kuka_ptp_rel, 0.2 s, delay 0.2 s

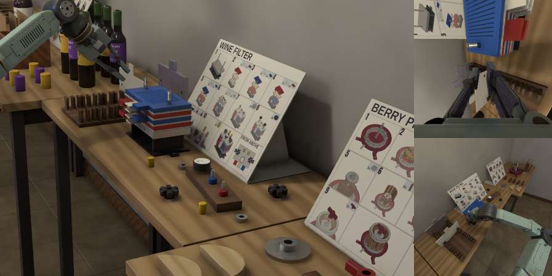R joints 82 80 -64 135 -97 76 115, 677 -32 180, 61 31 -73, -65 -33 -69, 15. Torso joints 590. Base. Camera 876 -1866 655, 3 94 -34, 100 -2 3

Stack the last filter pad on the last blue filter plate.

PTP_REL {A1 -12.60, A2 7.46, A3 -2.78, A4 -9.70, A5 7.37, A6 6.23, A7 3.99}
